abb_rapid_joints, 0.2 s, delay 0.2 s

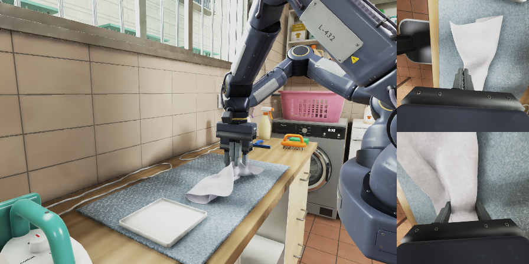R joints 9 58 29 90 -56 56 -39, 508 -104 20, -1 0 -100, 100 -1 -1, 54. L joints -15 45 11 98 -34 51 -41, 453 39 93, 0 0 -100, 100 1 0, 2. Torso joints 524. Base. Camera 187 697 305, 51 -84 -17, -86 -52 1
T_ROB_R: MoveAbsJ [8.6,58.1,28.7,90.2,-56.5,56.0,-39.5], vmax, fine, tool0;
T_ROB_R: g_MoveTo 54.1;
T_ROB_L: MoveAbsJ [-15.4,45.2,11.1,98.1,-34.1,51.3,-41.0], vmax, fine, tool0;
T_ROB_L: g_MoveTo 1.9;
Set_torso [523.8];
Set_base [0.0,0.0,0.0];

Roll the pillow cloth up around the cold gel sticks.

T_ROB_R: MoveAbsJ [8.6,58.1,28.5,90.3,-56.9,55.7,-39.3], vmax, fine, tool0;
T_ROB_R: g_MoveTo 52.3;
T_ROB_L: MoveAbsJ [-15.1,46.1,10.2,99.8,-35.1,48.6,-40.1], vmax, fine, tool0;
T_ROB_L: g_MoveTo 0.0;
Set_base [-0.2,0.0,0.0];
